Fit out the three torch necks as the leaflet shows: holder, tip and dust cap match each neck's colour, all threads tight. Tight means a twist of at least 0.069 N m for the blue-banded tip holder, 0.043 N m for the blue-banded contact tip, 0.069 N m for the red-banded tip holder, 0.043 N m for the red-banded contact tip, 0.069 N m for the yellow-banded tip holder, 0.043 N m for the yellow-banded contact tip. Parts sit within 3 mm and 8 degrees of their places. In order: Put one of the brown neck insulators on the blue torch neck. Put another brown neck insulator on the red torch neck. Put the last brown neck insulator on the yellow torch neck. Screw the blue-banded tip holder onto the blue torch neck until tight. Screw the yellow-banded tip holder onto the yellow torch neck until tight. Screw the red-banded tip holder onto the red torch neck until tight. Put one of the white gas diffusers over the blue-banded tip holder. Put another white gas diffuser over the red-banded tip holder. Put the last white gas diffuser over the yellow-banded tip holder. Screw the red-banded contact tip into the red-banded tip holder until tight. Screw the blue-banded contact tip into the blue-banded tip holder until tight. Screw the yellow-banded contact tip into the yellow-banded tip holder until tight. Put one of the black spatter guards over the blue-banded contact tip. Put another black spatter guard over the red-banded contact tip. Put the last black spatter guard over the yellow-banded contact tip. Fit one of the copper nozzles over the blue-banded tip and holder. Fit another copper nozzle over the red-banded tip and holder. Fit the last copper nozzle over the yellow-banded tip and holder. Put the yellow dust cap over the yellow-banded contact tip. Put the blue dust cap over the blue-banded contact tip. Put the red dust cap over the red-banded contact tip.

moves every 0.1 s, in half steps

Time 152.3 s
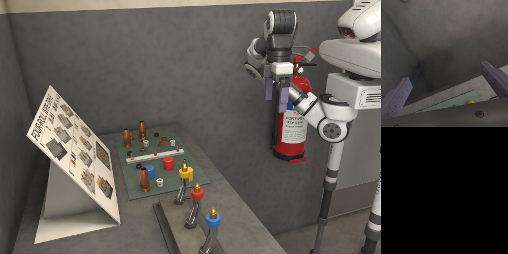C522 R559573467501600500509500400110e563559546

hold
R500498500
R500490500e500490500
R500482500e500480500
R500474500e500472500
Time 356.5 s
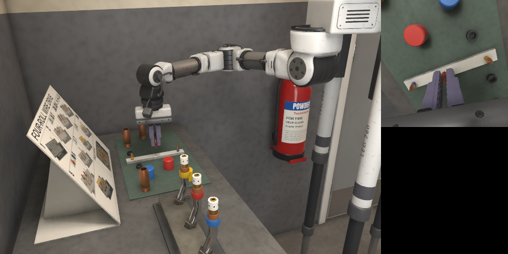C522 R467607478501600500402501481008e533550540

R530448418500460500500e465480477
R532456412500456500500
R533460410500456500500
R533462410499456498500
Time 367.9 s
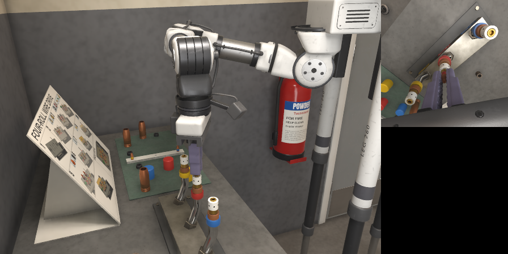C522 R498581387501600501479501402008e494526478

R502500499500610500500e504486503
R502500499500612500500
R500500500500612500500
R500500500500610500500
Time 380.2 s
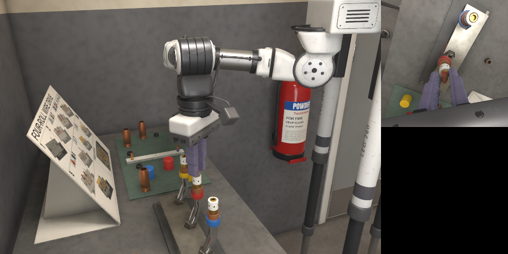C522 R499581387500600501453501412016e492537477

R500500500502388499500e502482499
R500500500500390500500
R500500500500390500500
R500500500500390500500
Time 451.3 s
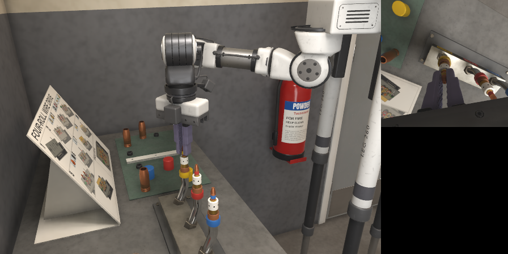C522 R492581409501600501584500446008e498538498

R500500500500612500500
R500500500500612500500
R500500500500610500500
R500500500500610500500
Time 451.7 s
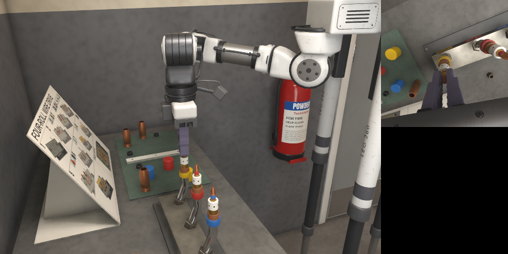C522 R492581409500600501506501400008e499534499

R500500500500610500500
R500500500500610500500
R500500500500610500500
R500500500500612500500
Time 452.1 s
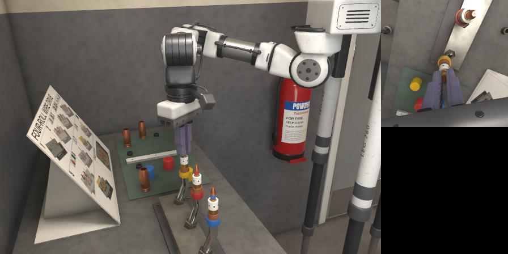C522 R492581409500600501430501428008e500528499

R500500500500612500500
R502500499500610500500e504480500
R503500501500610500500
R501500502500610500500
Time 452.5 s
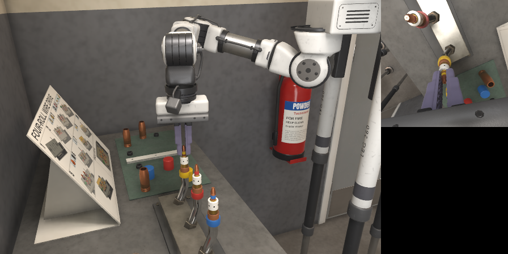C522 R492581409500600501400500503008e501523499

R503500501500610500500
R503500501500612500500
R503500501502612499500
R503500501501610497500e503488496
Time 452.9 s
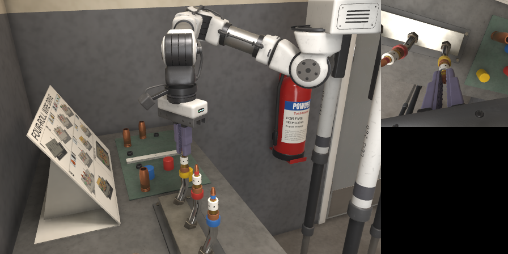C522 R492581409500600501428499569008e503516498

R503500501500610500500e498504501
R503500501500610500500
R503500501500610500500e500502500
R503500501500610500500e499504498
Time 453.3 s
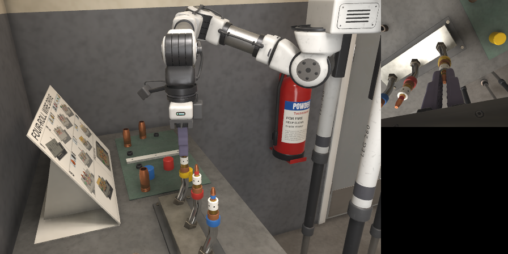C522 R492581409500600500512500599008e503516499

R503500501500610500500e501496497
R503500501502612499500e497504499
R503500501502612499500
R503500501500610500500
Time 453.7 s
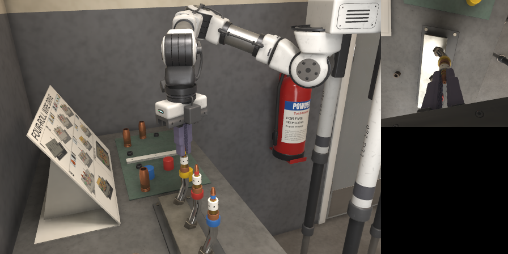C522 R492581409500600501582499557008e503515498

R503500501500602500508
R503500501499564498500e505486497
R503500501502524499500
hold
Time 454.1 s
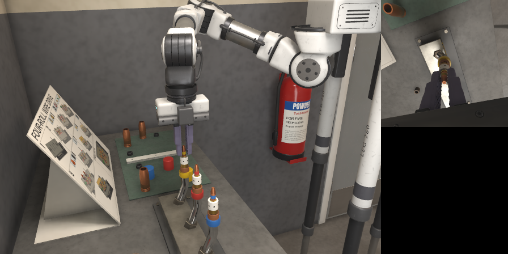C522 R492581409500600501598500521016e505511498

R502500499500498500500
hold
hold
hold
R500500500500454500500
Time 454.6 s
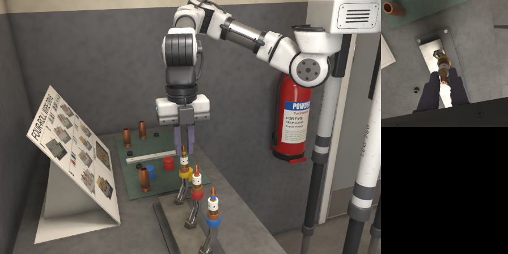C522 R492581409500600501598500522016e505511498

R500500500500408500500
R498500501499390498500e487540506
R498500501500390500500
R500500500500390500500
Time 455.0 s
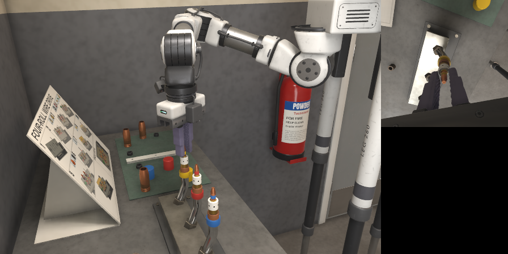C522 R492581409501600501556499583016e502518499

R502500499500390500500
R500500500500390500500e490536498
R498500501500390500500
R499500498500390500500
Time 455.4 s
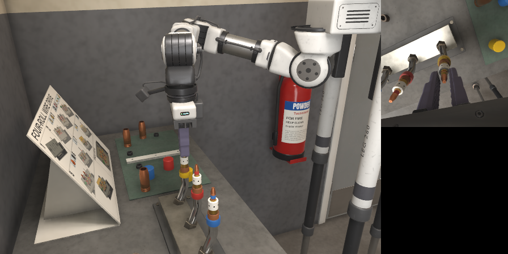C522 R492581409501600501477499597016e501525499

R500500500500388500500
R500500500500388500500
R500500500500390500500
R500500500500390500500e494528496
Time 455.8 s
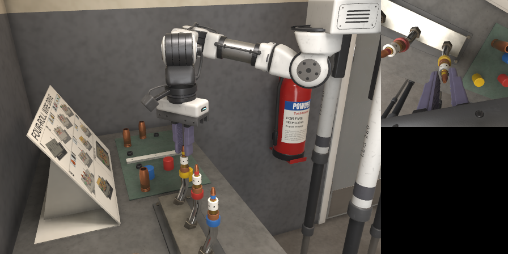C522 R492581409500600501413500549016e499530499

R500500500500390500500
R500500500500390500500
R500500500500390500500
R500500500500388500500e496528495
